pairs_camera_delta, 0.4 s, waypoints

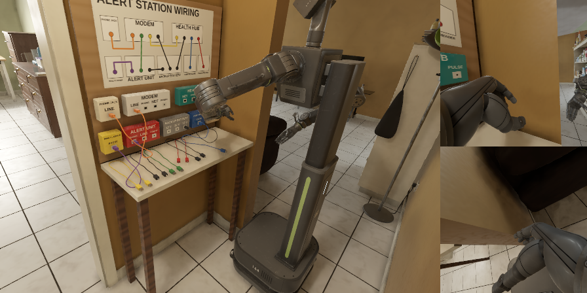R 393 -53 1461, -63 57 -52, -42 31 85, 81, tips 13 -10 103, 18 89 104, 3 89 105, -11 90 102, -24 88 86. L 68 -167 1253, 64 44 63, 2 81 -59, 17, tips 12 -19 104, 13 -60 105, 5 -37 62, -8 -34 56, -18 -33 50. Base. Camera 1386, 7 -90 -44

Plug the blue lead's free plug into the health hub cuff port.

R: position x=+0 y=+0 z=+0 | L: position x=-50 y=+111 z=-41 rotation rx=-18.5 ry=+17.8 rz=+14.1 grip=-1 thumb thumb_x=+0 thumb_y=+0 thumb_z=+0 index index_x=+0 index_y=+0 index_z=+0 middle middle_x=+0 middle_y=+0 middle_z=+0 ring ring_x=+0 ring_y=+0 ring_z=+0 little little_x=+0 little_y=+0 little_z=+0 | base forward=+0 left=+0 turn_left=+0.0
